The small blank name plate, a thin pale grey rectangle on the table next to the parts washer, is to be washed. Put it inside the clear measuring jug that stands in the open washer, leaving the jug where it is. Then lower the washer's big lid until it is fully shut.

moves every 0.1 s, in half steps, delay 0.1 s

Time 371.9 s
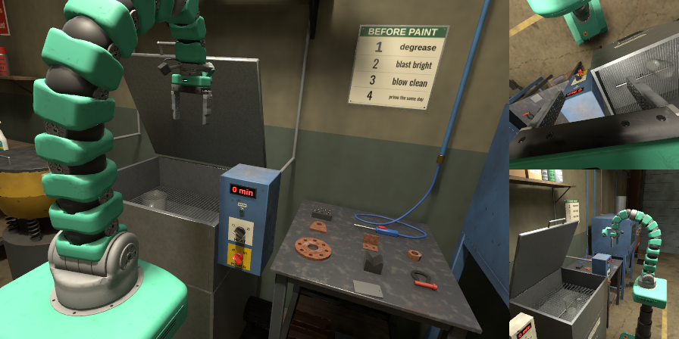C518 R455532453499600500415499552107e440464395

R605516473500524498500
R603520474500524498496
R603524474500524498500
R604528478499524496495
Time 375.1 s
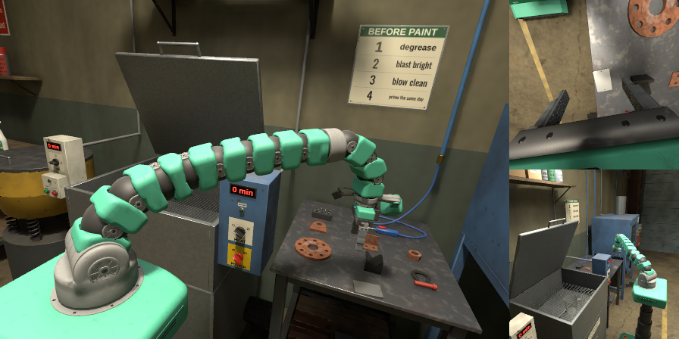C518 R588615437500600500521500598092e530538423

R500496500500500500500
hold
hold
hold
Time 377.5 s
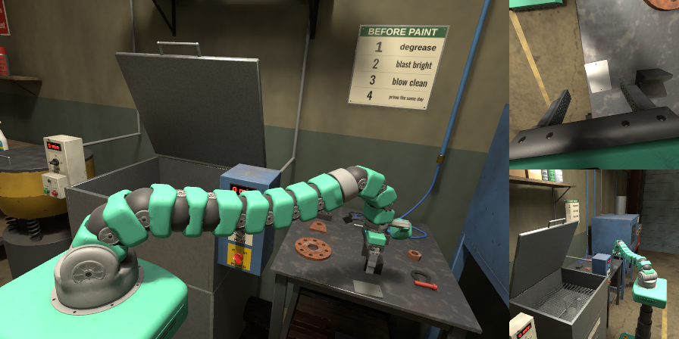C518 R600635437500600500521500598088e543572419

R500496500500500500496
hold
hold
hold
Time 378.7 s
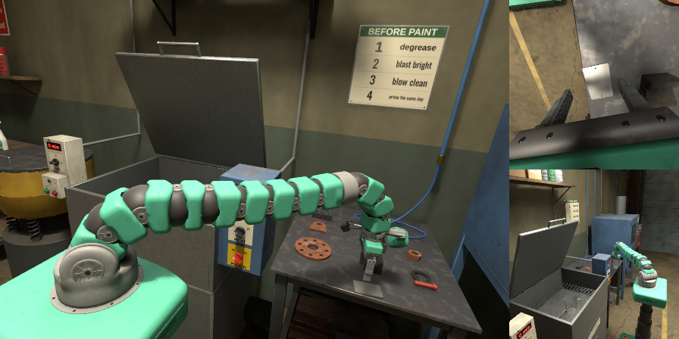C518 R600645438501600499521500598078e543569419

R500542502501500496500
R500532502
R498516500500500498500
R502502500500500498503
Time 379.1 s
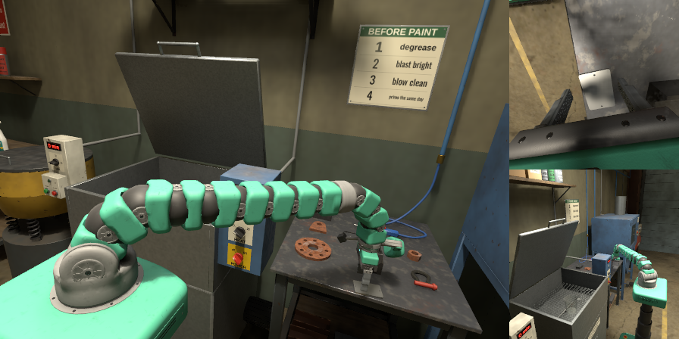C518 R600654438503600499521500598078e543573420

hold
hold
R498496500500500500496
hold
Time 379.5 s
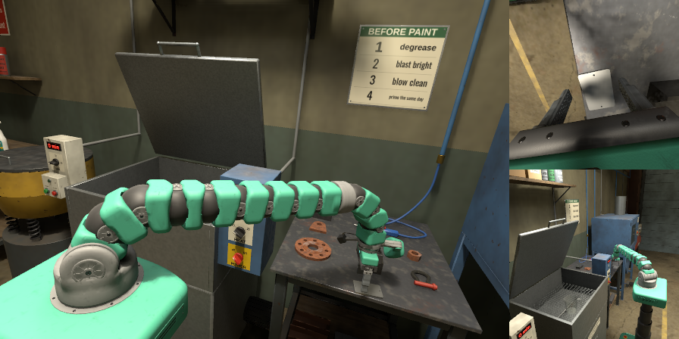C518 R600654438504600499521500598078e543572420

hold
R500496498
hold
hold
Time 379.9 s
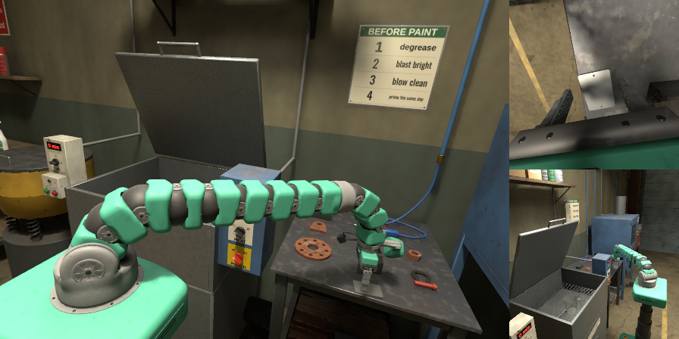C518 R600654438504600499521500598078e543572420

R500506500500500500503
R500518502500500500497
R500522502
R500522500
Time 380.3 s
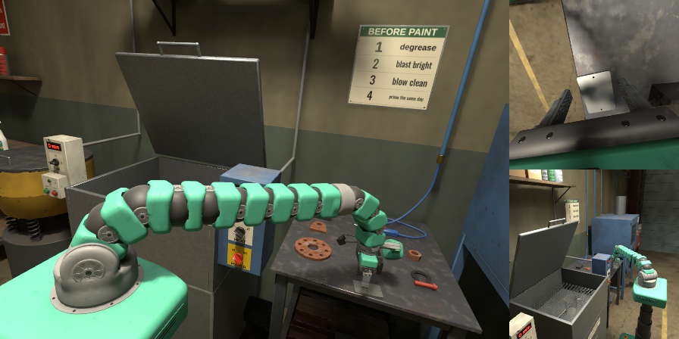C518 R601657439503600499521500598080e543575421

R500516500
R500512500
R500506500
R500504498
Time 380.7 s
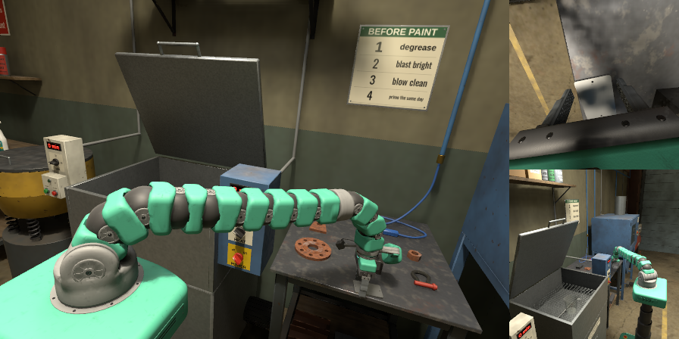C518 R601661439503600499521500598075e543579421

hold
hold
R500498498500500500497
R500500498500500500495
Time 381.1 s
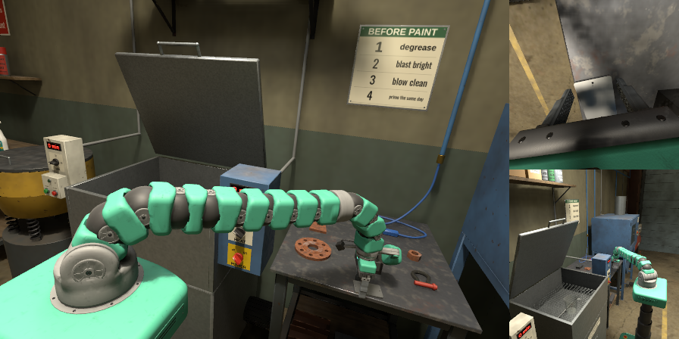C518 R601662439504600499521500598074e543580421

R500502498
R500504500500500500505
hold
hold
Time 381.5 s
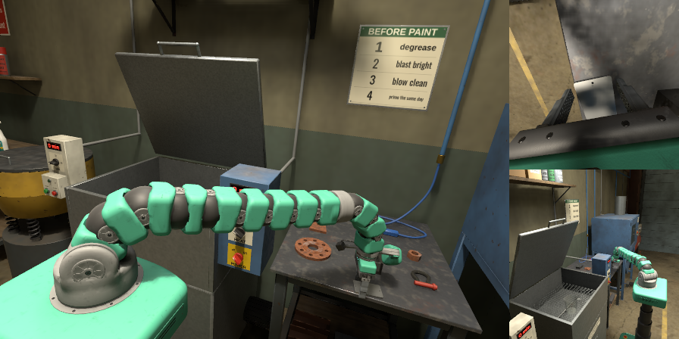C518 R601662439504600500521499598074e543580420

hold
hold
hold
hold
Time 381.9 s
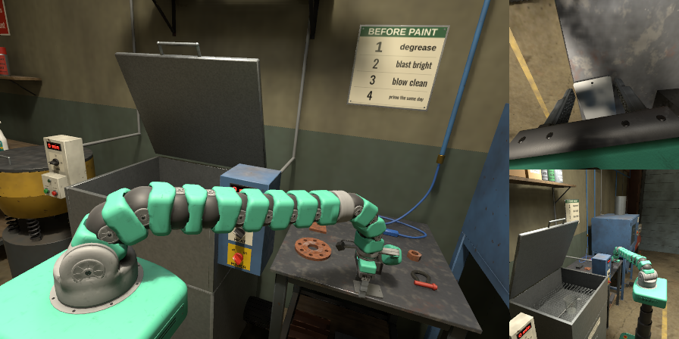C518 R601662439504600500521499598069e543580420

R500500498
R500496498498500500496
hold
hold
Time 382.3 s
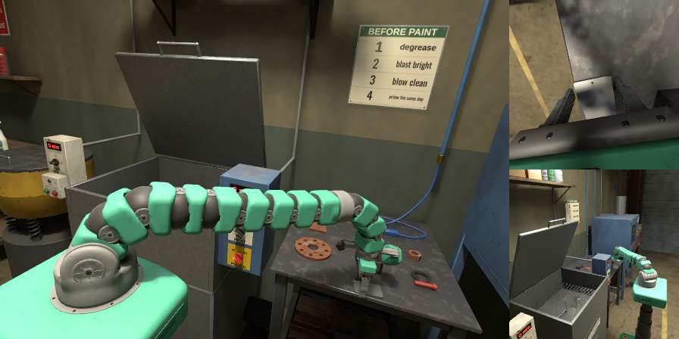C518 R601662439503600500521499598066e543580420

R500496498500500498496
hold
R498496498500500500496
hold
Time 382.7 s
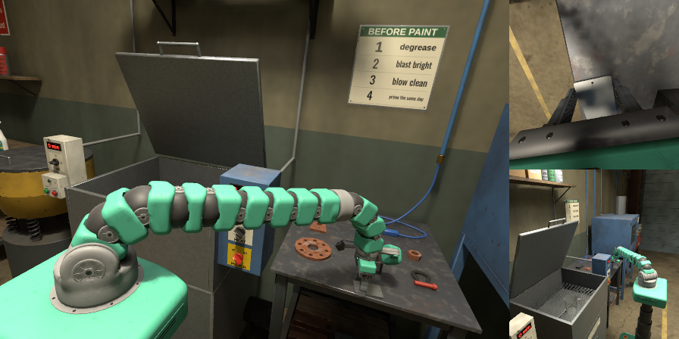C518 R601662439504600500521500598059e543579421

R500498500500500500496
hold
hold
hold
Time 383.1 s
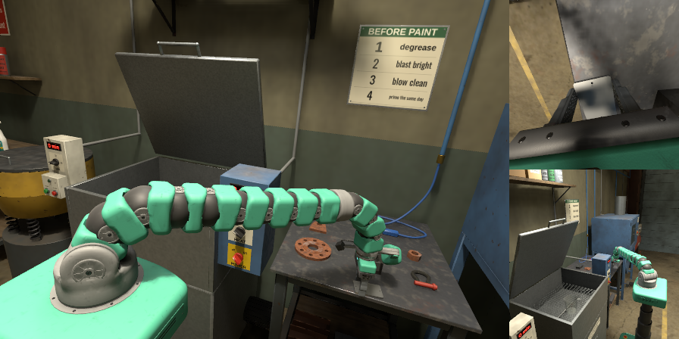C518 R601662439504600500521500598060e543579421

hold
R498496498500496500500
R497494496500492500500
R497492492500486500500
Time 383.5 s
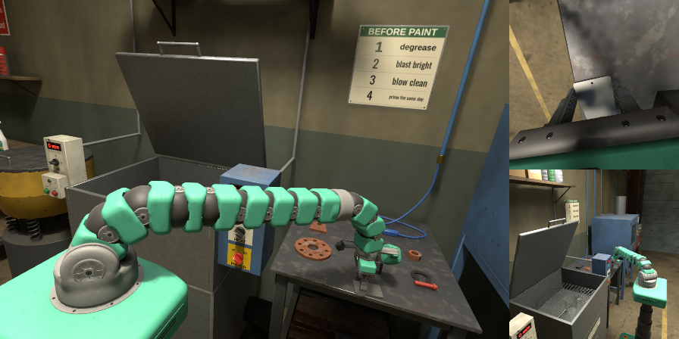C518 R600662439504600500519500598060e543578421

R494494491500480500500
R492496489500474500500
R492494487500470500500
R492492487500468500500
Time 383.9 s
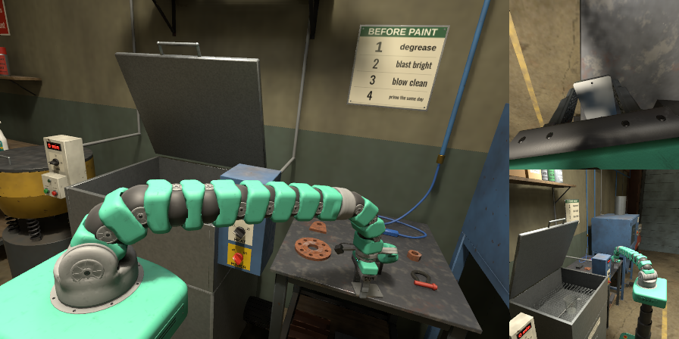C518 R599661436504600500499500600060e543573418

R492494487500466500500
R495496485500466500500
R494494487500468502500
R492496487500468502500
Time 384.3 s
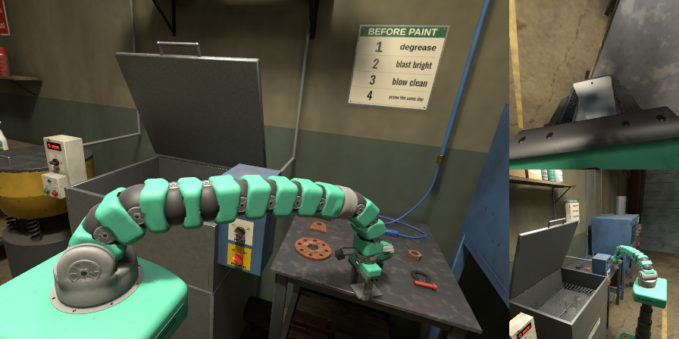C518 R598661434504600501477500597060e543570416

R494496487500466500500
R496494487500466500500
R498494488500468500500
R498496488500468500500
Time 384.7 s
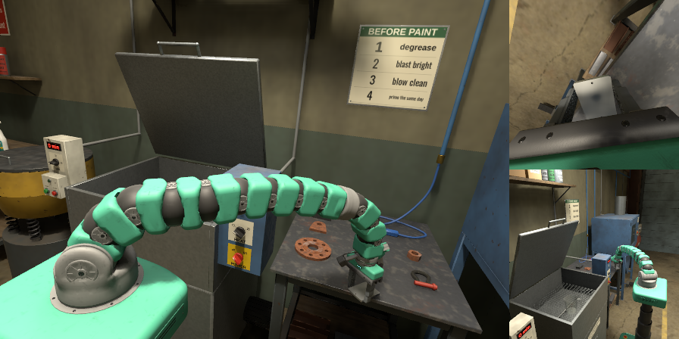C518 R597661431503600501452500588060e543568413

R498496488502468500500
R498496490502472500500
R499498492500476500500e501506484
R497500494500484500500
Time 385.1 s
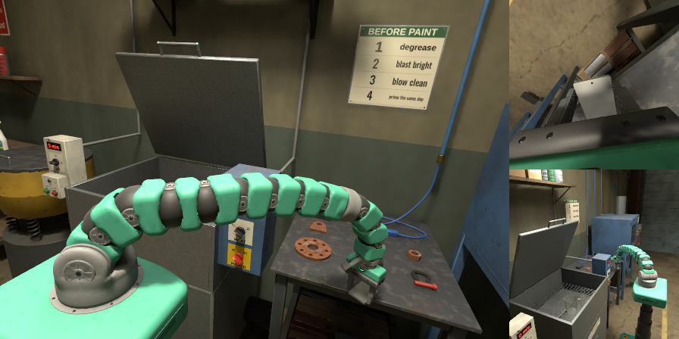C518 R596661429503600502434500575060e543567410

R499498494502492500500
R500496498500496500500
hold
hold
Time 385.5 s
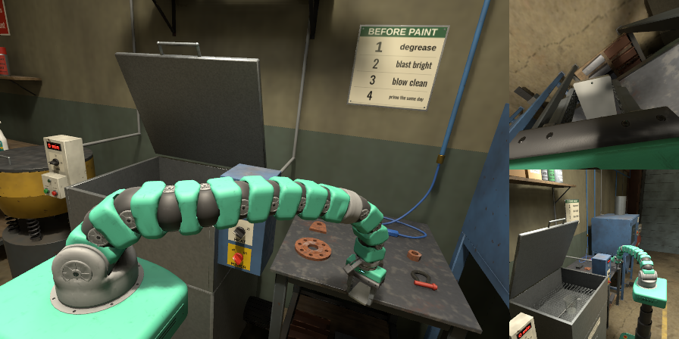C518 R596662429503600503429500570060e544568408

R500496498500500500515
hold
hold
hold
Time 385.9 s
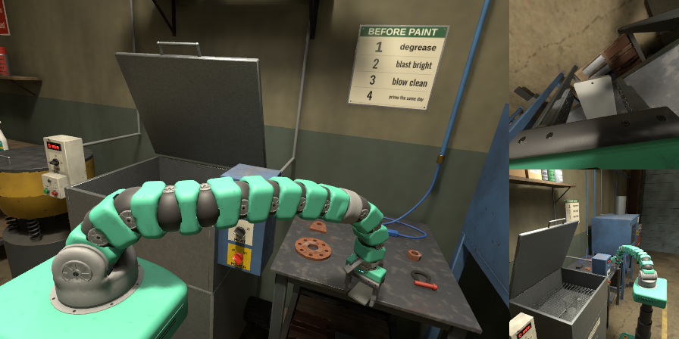C518 R596662428503600502429500570075e544568408

R498492498
R495482495
R490474492504502499500
R486472488508506501500
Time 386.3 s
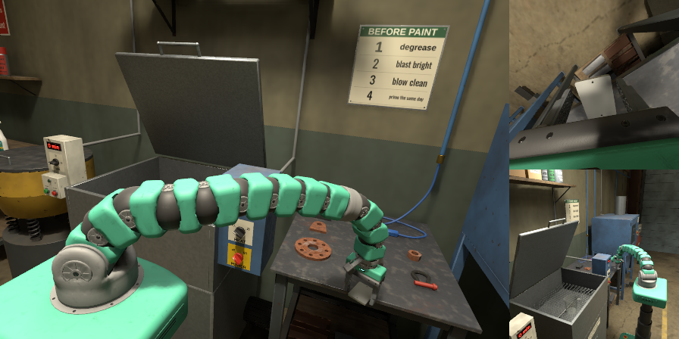C518 R596659428503600503429500570075e543566408

R483478487514510502497
R486486490523514502507
R485496495527518503497
R487496494529520501500
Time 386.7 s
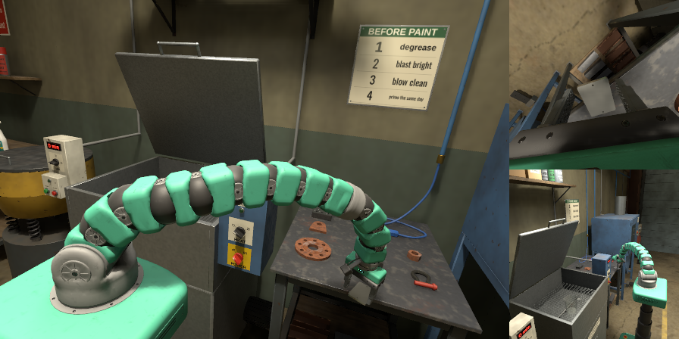C518 R592656426503599516435490576072e542558402

R489494494529520501496
R489494494529520501500
R491496495527520501496
R489496496527518501500
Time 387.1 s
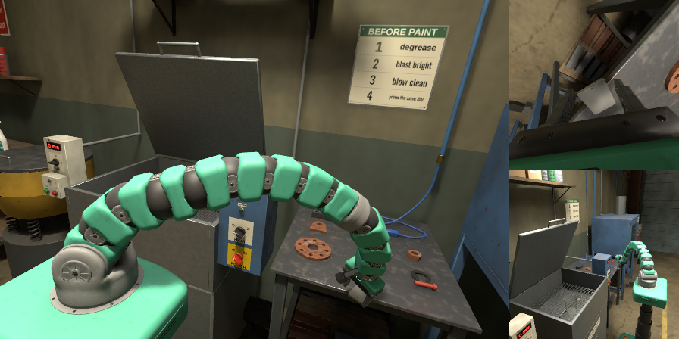C518 R590656425507593536448473581063e541555392

R493496497528518499500
R493494497528518499500
R493496497527518501495
R495494497527520501500
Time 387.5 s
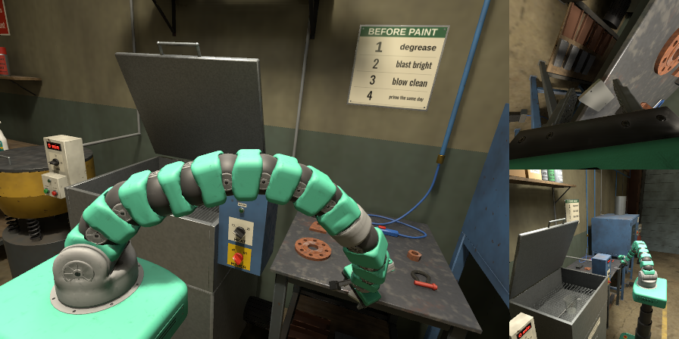C518 R588656424513583554460455580058e540556383

R495496497529520501500
R495496497529518501500
R500496498527518501495
R500494502529518501500
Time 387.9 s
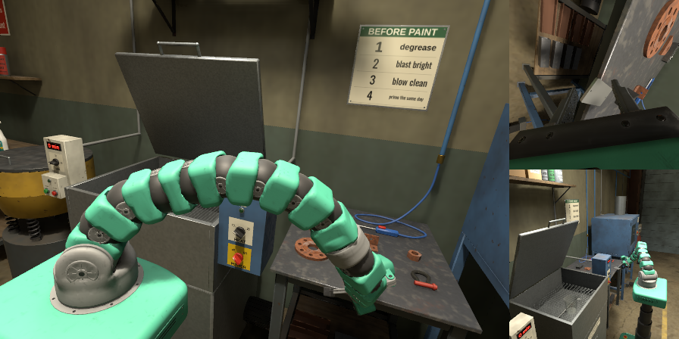C518 R588656424522571567472439574053e537560374

R500496502529518501500
R502498500529518501500
R502500498528520499496
R502504498528520499500
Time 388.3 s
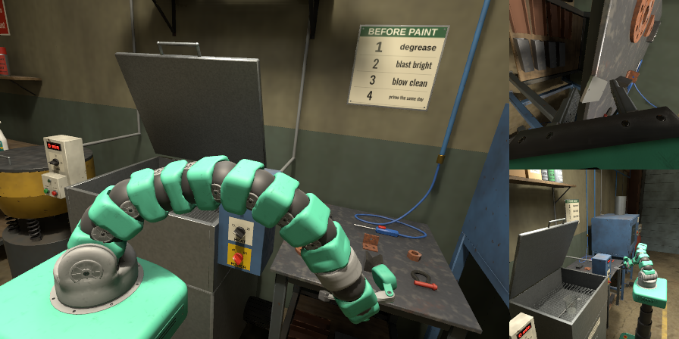C518 R588655424532555577482424562049e534568368

R502506500529518501496e487546486
R504508499527518501500
R502506498529520501497
R500506498529520501500
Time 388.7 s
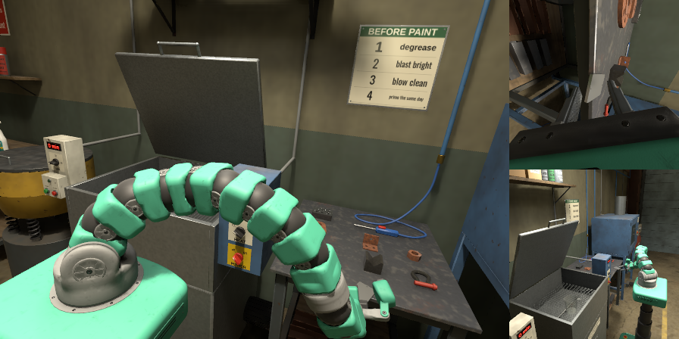C518 R589657424543539582490412547042e531578365

R502508498529520501500
R502506500528518499500
R504508497528518499496
R502508498528520499500
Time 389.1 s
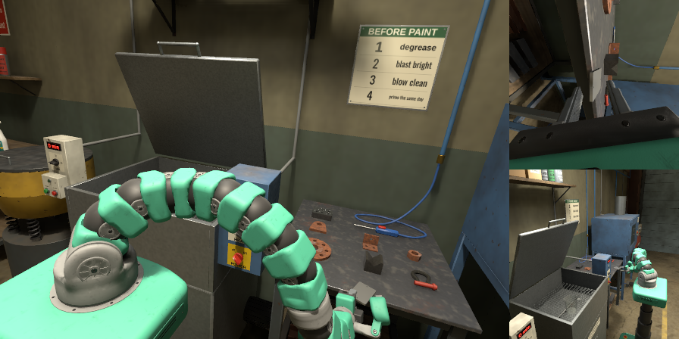C518 R589659423555521581496404528038e527589366

R502506498528520499496
R504504499529520501500
R504504501527516501500
R505502503520512500500
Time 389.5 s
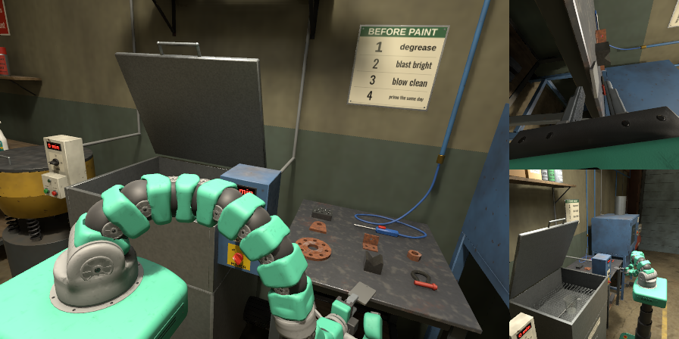C518 R590661423567506574500400508035e524600370

R504498501514508500500
R502498502506504499500
R500500500500502500503
R498498500500500500500
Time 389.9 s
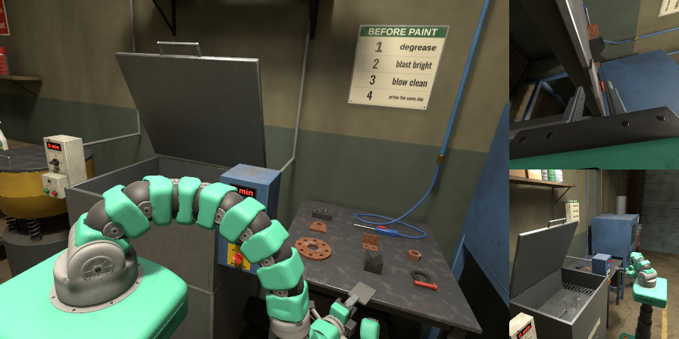C518 R591661423570500571500400500035e524605374

hold
R500498500500500500495
hold
hold
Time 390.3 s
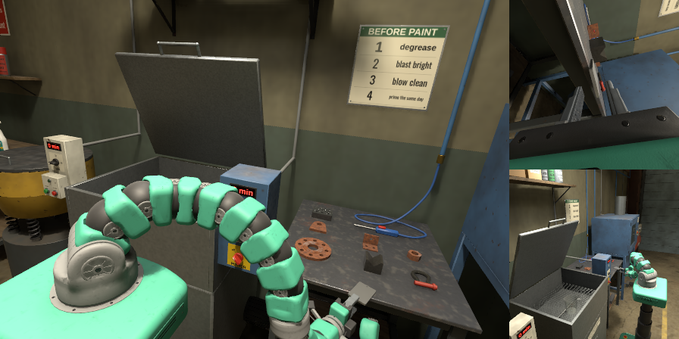C518 R591662423570500571500400500038e524605374

R505496507500500500495
R513496514500500500494
R517496517
R517496517500500500495
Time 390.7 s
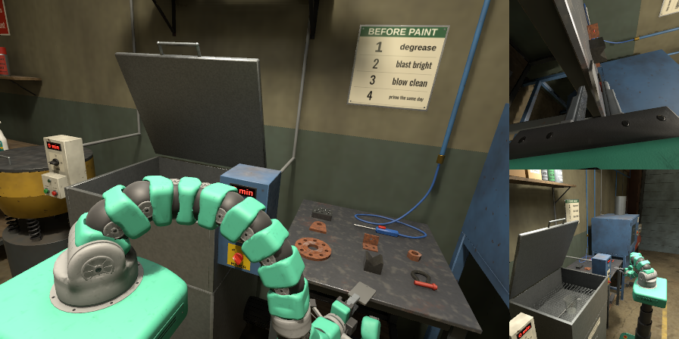C518 R593661425570500571500400500027e525605376

R515496514
R512498512500500500496
R508498509
R505496503
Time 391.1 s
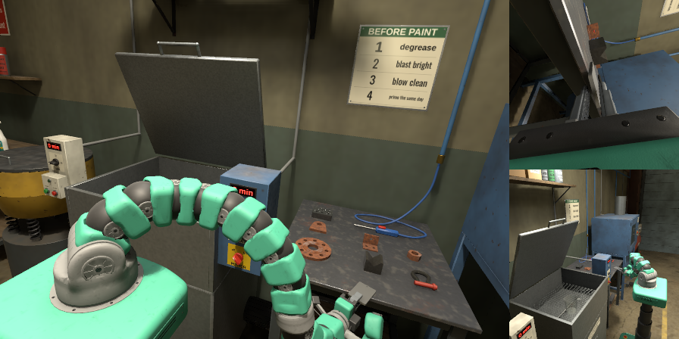C518 R596662428570500572500400499018e526606380

hold
hold
R500496500500500500492
hold
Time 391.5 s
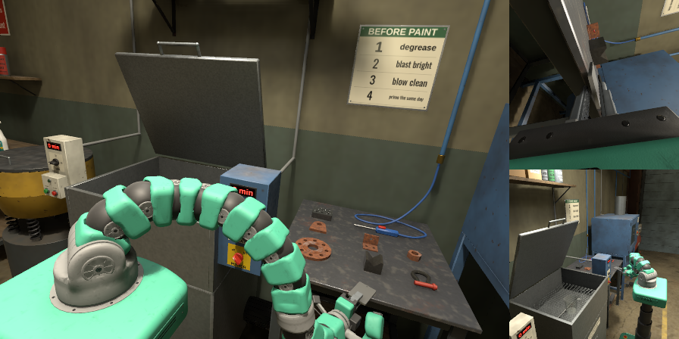C518 R596661429570500571500400500009e526606380

R500496500500500500496
hold
R500498498498500500497
hold
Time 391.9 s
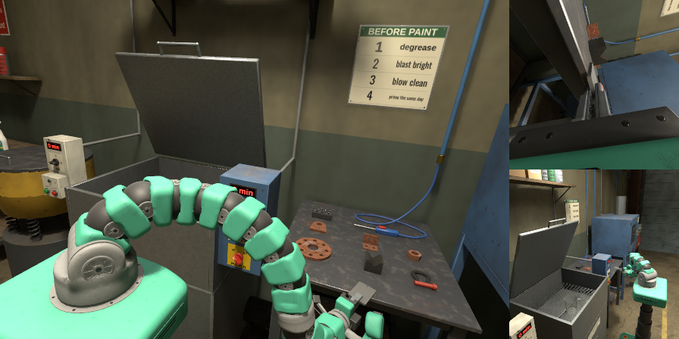C518 R596661429570499571500400499005e527606380

hold
hold
R498476498
R497452496
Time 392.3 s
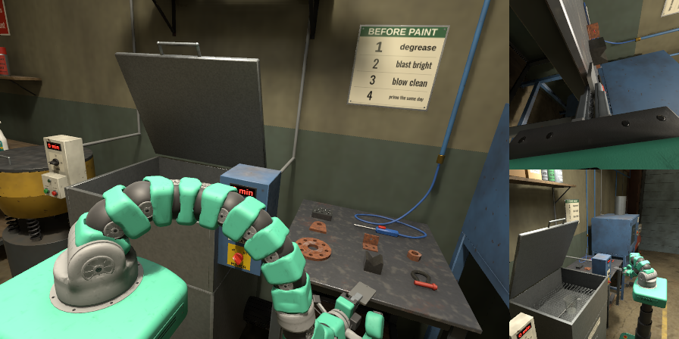C518 R596661429570500571500400500005e527605380

R495432497497500505500
R495424493493498507500
R491426494490496510500
R489432494486496513500e493404438
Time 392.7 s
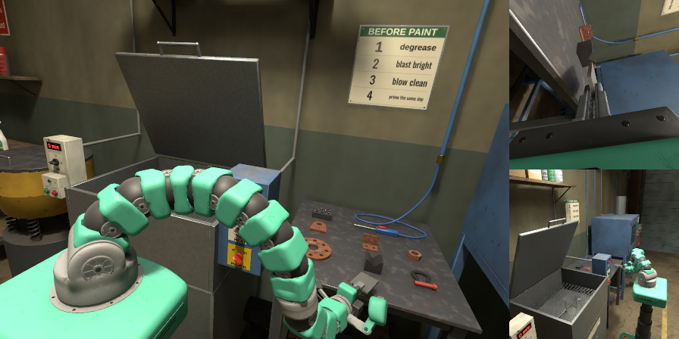C518 R595647427570506571504400504005e524591373

R485436497482494515500
R483434493481492518500
R477434496481494518500
R475432494479494520500
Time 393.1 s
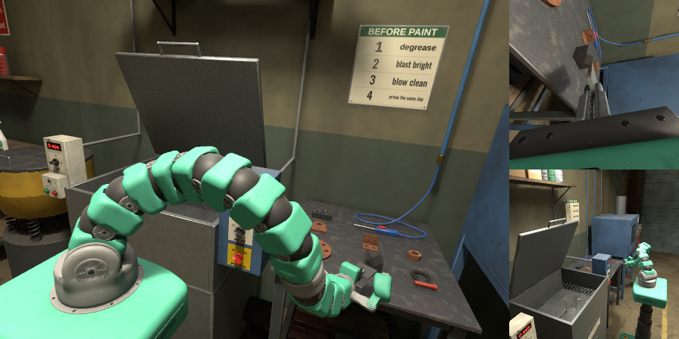C518 R591632426566525571517403519005e520565360

R469428495476494523500
R467424496474494523500
R463420496474494523500
R461424499476492523500
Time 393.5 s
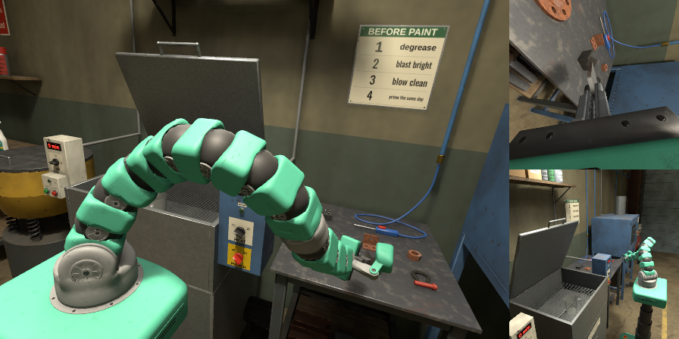C518 R585619426559546567529411535005e516546358

R461426499477490518500e480368558
R461428499476488516500e471382566
R457422499476484514500e460386574
R449418501474482515500e451396578
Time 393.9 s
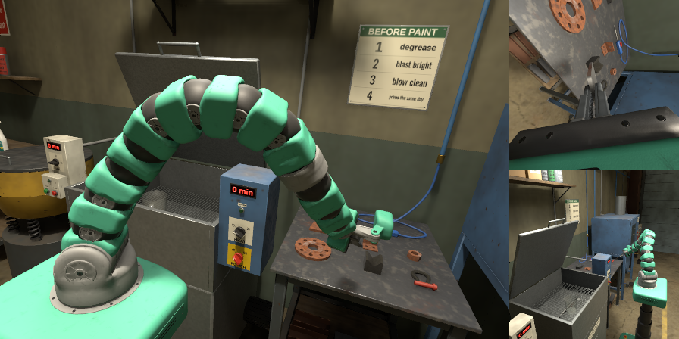C518 R575601426545566560537425555005e508512372

R443418502474482515500e442406573
R438414505474482515500e438416572
R434416508474482515500
R428416509474482515500
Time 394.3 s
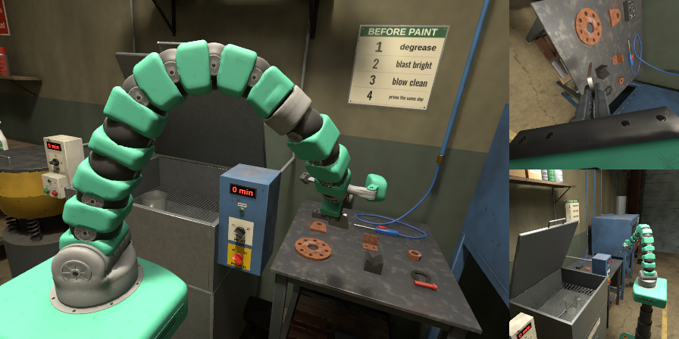C518 R561583426531581550535441573005e493493388

R426422509475482517500
R424424509475482517500
R423434512475482517500
R424436516475482517500
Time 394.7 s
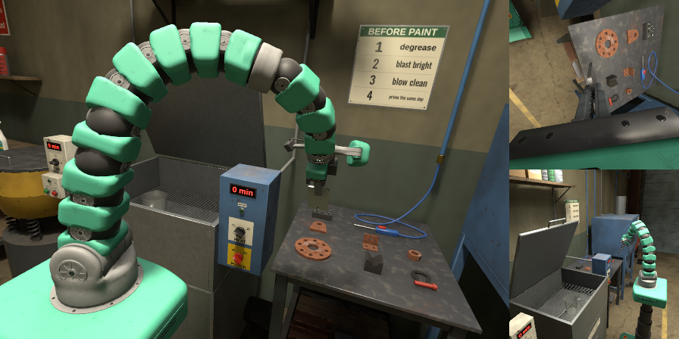C518 R547569428518591538531458585005e482485399

R420444520476480514500
R419452524479476510500
R412454532483472507500e435484548
R407456537485472505500
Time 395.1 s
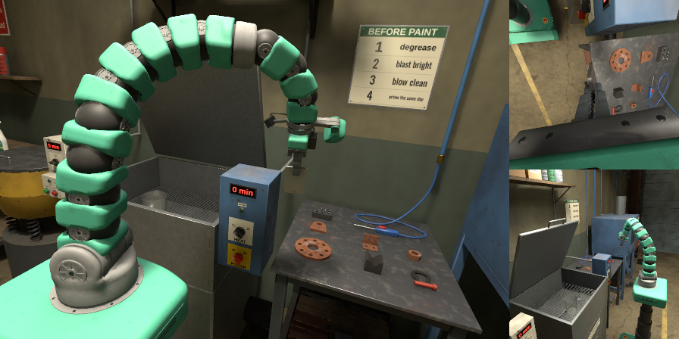C518 R530558432507597523518476595005e469480410

R406462541487472504500
R408464545488470502500
R406470545488472502500
R407472547488472502500e424502542
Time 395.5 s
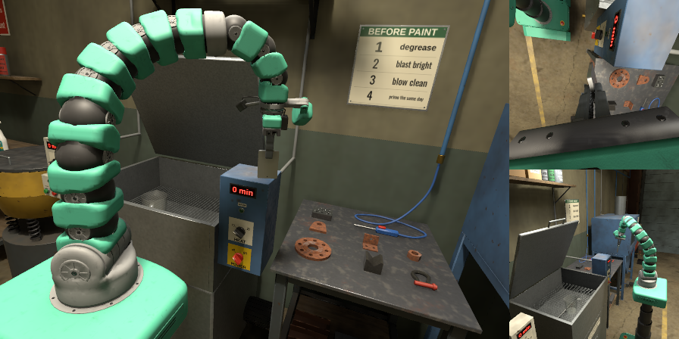C518 R510550441503599514497486599005e452477419

R405472549488472502500
R403476550486472502500
R404480554488472502500
R404486555488472502500e439500521
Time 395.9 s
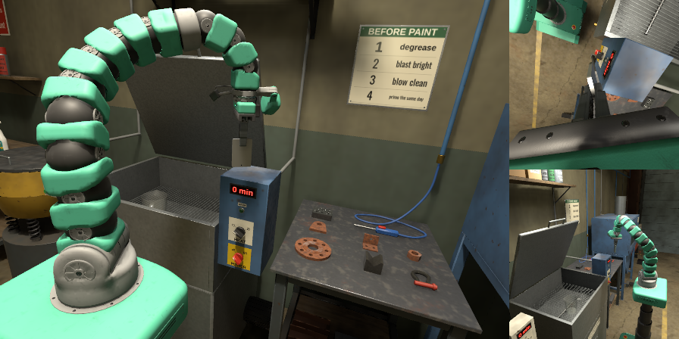C518 R490545451501600505477495597005e434477427

R408490557492472501500
R409496559496472503500
R407498561498472502500
R412502564500474502500e457504510
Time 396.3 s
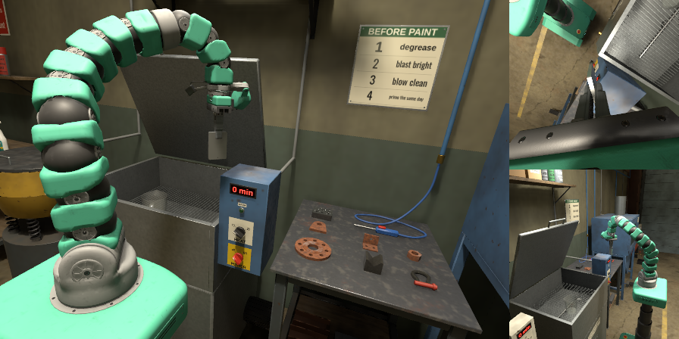C518 R470544464501600500457501590005e420478431

R413506568500474502500e467498506
R415510570500474502500
R417512571500474502500
R418516573500474502500
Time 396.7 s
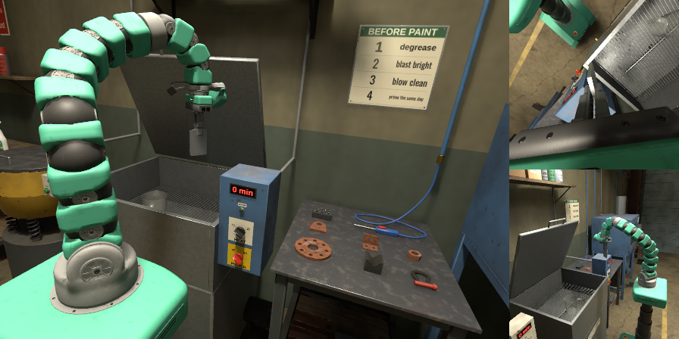C518 R452546478501600500440501580005e411479433

R432516561500478502500
R451512543503484504500
R470504524
R487500508
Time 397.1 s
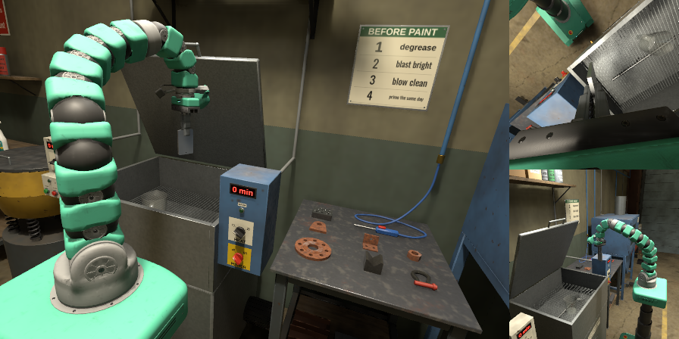C518 R439549490500600500429500571005e407482438

R496498501
hold
hold
hold
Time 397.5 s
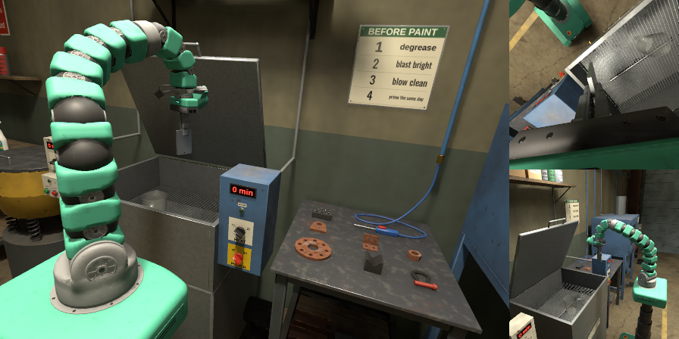C518 R438550490500600500429500571005e407482439

R485500517500496500500
R470506536500492500500
R453514555500490500500
R441520567500488500500
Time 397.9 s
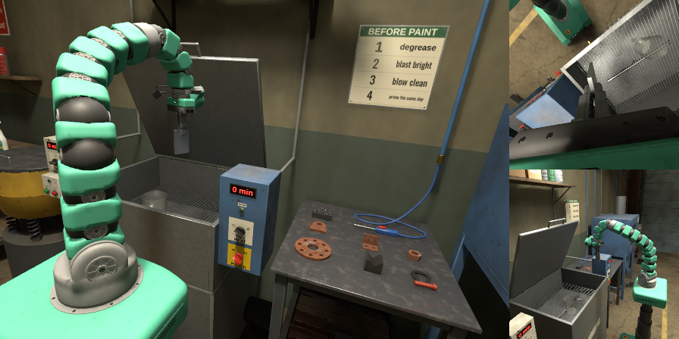C518 R433551496501600500427501568005e407483441

R432526575502486502500
R434534575503486504500
R441536569503486504500
R444536565502488502500
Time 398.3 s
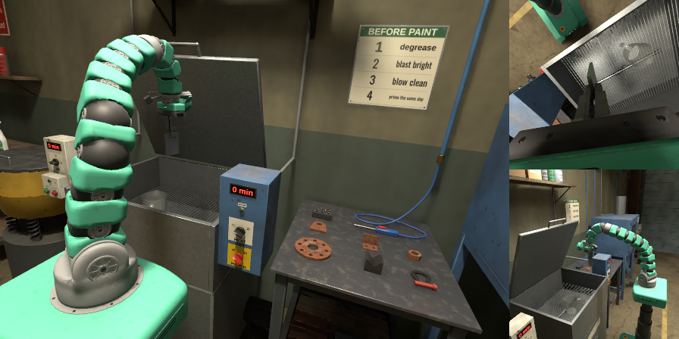C518 R418559513501600499419501559005e411491454

R448538560502488502500
R449542556501488504500e522544555
R451546555501488504500e508542555
R449552558502486502500e494544560
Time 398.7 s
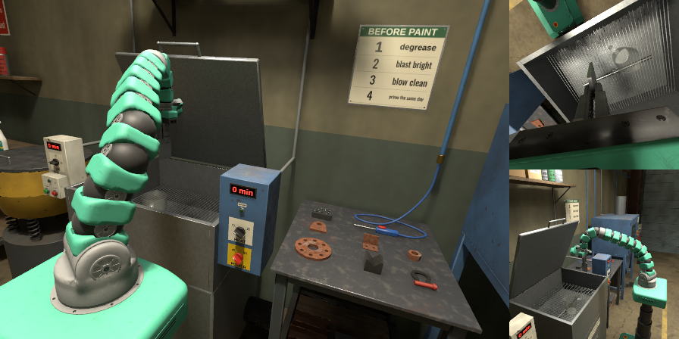C518 R408567524500600499415501552005e415499464

R450556560502484502500e482546560
R451564557502486502500e472548560
R449570558502488500500e464552559
R454576553502490500500e467558557
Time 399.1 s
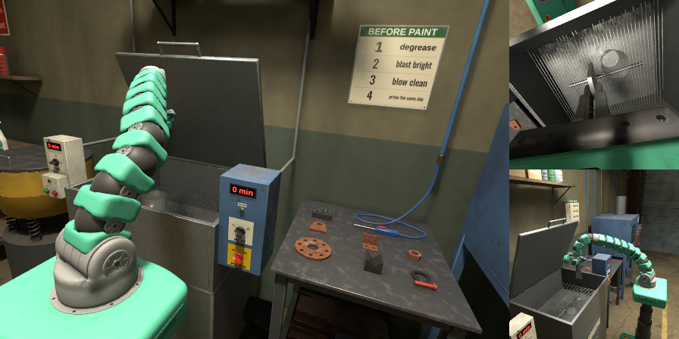C518 R398580537500600499410500543005e413510478

R454586549502490500500e469566552
R461586543502492500500e467562544
R466590536502492500500
R472576527502492500500
